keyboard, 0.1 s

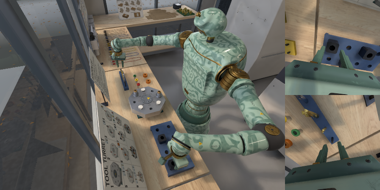R -219 724 1052, -1 100 0, -100 -1 6, 33. L 136 719 230, 0 100 0, -28 0 96, 48. Base. Camera 1621, -2 73 69, 100 3 0

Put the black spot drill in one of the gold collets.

R> a1 f10 s2 x4
